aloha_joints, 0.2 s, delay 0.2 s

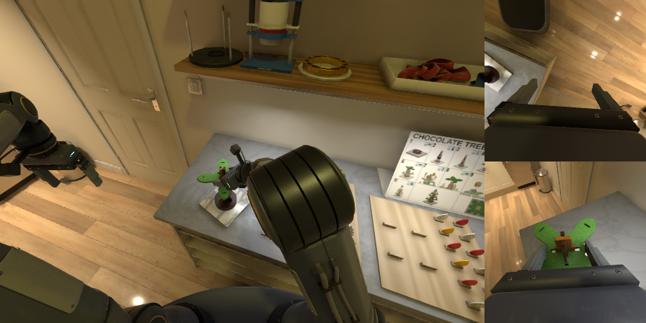R joints -64 48 -55 112 105 38 67, 510 57 1049, 51 58 -64, 75 -66 -1, 77. L joints 4 11 -25 78 -13 82 -27, 400 463 1164, 0 0 -100, 0 100 0, 110. Torso joints 569. Base. Camera 54 0 1585, 70 -2 -71, -3 -100 0
[0.069, 0.190, -0.435, 1.367, -0.231, 1.438, -0.478, 1.00, -1.119, 0.845, -0.964, 1.946, 1.828, 0.656, 1.173, 0.70, 0.569, 0.000, 0.000, 0.000]

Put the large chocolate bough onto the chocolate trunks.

[0.069, 0.190, -0.435, 1.367, -0.231, 1.437, -0.478, 1.00, -1.113, 0.878, -0.970, 1.954, 1.879, 0.684, 1.132, 0.65, 0.569, 0.000, 0.000, 0.000]
